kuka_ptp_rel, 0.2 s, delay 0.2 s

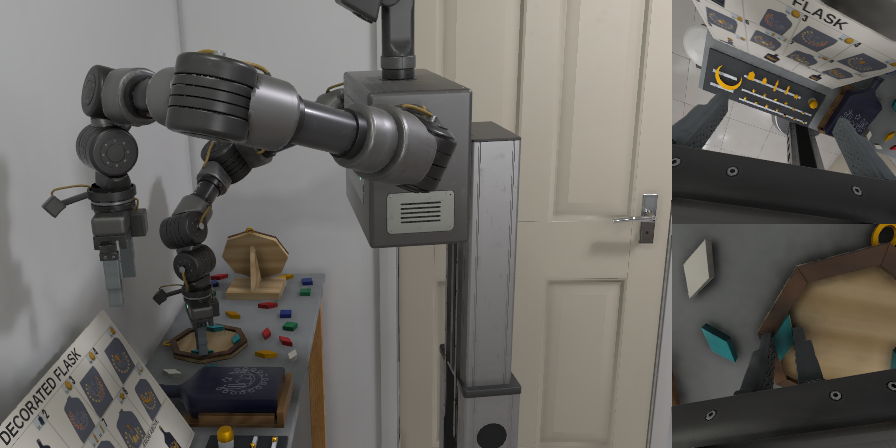R joints 69 28 -110 88 -59 -17 135, 473 -228 30, 0 0 -100, 23 -97 0, 20. L joints 115 37 -108 100 -84 19 151, 531 291 395, 0 0 -100, 0 -100 0, 110. Torso joints 932. Base. Camera 309 1408 814, -9 -95 -29, -99 10 -3

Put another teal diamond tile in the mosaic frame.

R: GRIP(31.6)
